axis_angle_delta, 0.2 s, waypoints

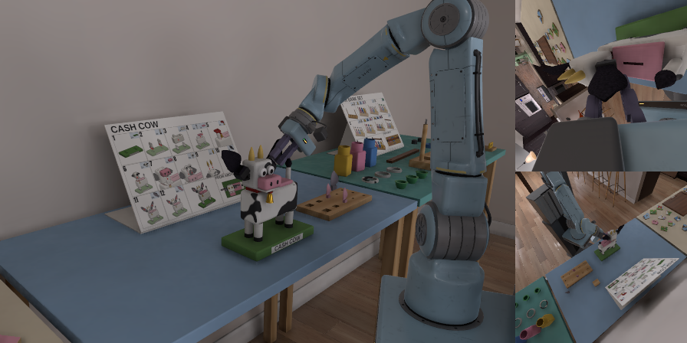R 451 -78 224, 49 50 -72, -32 -66 -68, 23. Base. Camera 191 893 461, 29 -92 -27, -95 -31 2

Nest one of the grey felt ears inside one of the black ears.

position: -0.1 -0.2 0.2; rotation: 0.91 0.39 -0.14 0.1
base: 0.0 0.0 0.0
